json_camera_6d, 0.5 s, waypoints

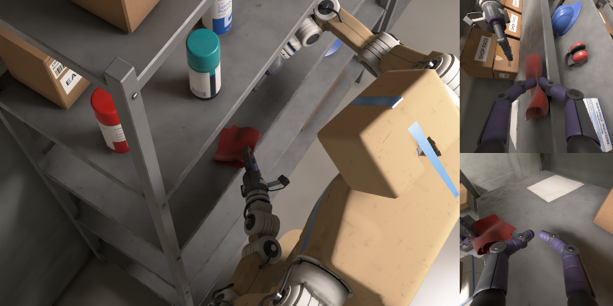R 17 -182 1791, -77 59 24, -39 -74 55, 6, tips 0 -12 146, 0 11 147. L 51 -1 1754, -11 -74 66, 36 59 72, 0, tips 0 10 144, 0 -6 143. Camera 2578, 0 -40 -91
{"right": {"position": [0.017, -0.182, 1.791], "rotation": [-0.499, -0.328, -0.802, -0.393, -0.739, 0.547], "gripper": 0.006, "thumb": [0.000, -0.012, 0.146], "index": [0.000, 0.011, 0.147]}, "left": {"position": [0.051, -0.001, 1.754], "rotation": [0.927, -0.318, -0.201, 0.359, 0.591, 0.723], "gripper": 0.000, "thumb": [0.000, 0.010, 0.144], "index": [0.000, -0.006, 0.143]}}

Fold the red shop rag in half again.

{"right": {"position": [0.017, -0.182, 1.791], "rotation": [-0.499, -0.329, -0.802, -0.393, -0.739, 0.547], "gripper": 0.006, "thumb": [0.000, -0.012, 0.146], "index": [0.000, 0.011, 0.147]}, "left": {"position": [0.032, -0.012, 1.761], "rotation": [0.855, -0.418, -0.307, 0.517, 0.637, 0.572], "gripper": 0.000, "thumb": [0.000, -0.011, 0.132], "index": [0.000, 0.023, 0.125]}}
